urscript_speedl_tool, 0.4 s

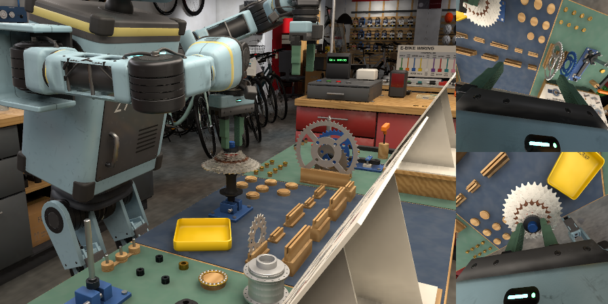R 9 262 1072, 0 100 0, -74 0 -68, 33. L 201 93 1209, 0 100 0, 45 0 89, 110. Camera 451, 0 26 97, 100 0 0

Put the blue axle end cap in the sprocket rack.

speedl(in_tool([-0.004, 0.004, 0.003, 0.00, 0.00, -0.01]), a=5) # right
rq_move(255) # right
speedl(in_tool([0.000, 0.000, 0.000, 0.00, 0.00, 0.00]), a=5) # left
rq_move(0) # left
